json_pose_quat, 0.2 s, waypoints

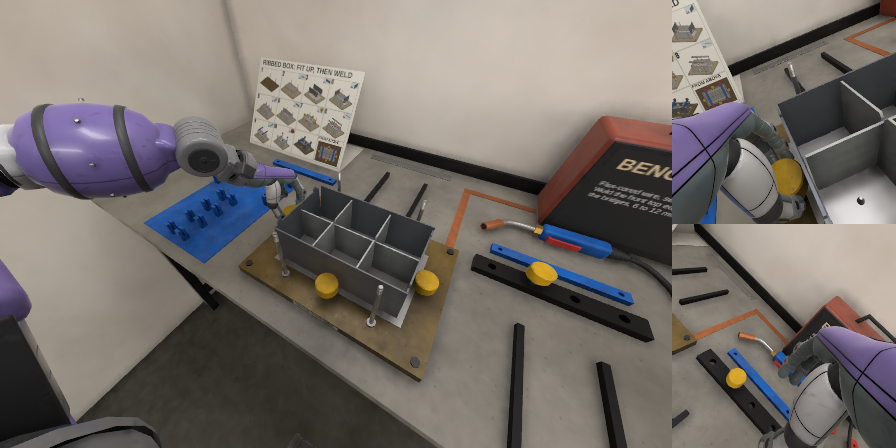R 491 -250 255, -1 0 -100, 96 29 -1, 63, tips 15 7 124, 23 86 126, 6 86 125, -10 40 66. L 450 326 80, -1 -26 -97, -100 0 1, 35, tips 16 -21 124, 24 -70 125, 6 -72 125, -10 -43 56. Base. Camera 172 42 433, 60 36 -71, 52 -85 0
{"right": {"position": [0.491, -0.250, 0.255], "rotation": [0.001, -0.595, -0.804, 0.003], "gripper": 0.063, "thumb": [0.015, 0.007, 0.124], "index": [0.023, 0.086, 0.126], "middle": [0.006, 0.086, 0.125], "ring": [-0.010, 0.040, 0.066]}, "left": {"position": [0.450, 0.326, 0.080], "rotation": [0.095, 0.702, -0.700, 0.090], "gripper": 0.035, "thumb": [0.016, -0.021, 0.124], "index": [0.024, -0.070, 0.125], "middle": [0.006, -0.072, 0.125], "ring": [-0.010, -0.043, 0.056]}, "base": [0.000, 0.000, 0.000]}

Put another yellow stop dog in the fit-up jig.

{"left": {"position": [0.449, 0.323, 0.079], "rotation": [0.095, 0.701, -0.701, 0.092], "gripper": 0.021, "thumb": [0.018, -0.046, 0.117], "index": [0.022, -0.057, 0.122], "middle": [0.006, -0.059, 0.121]}}
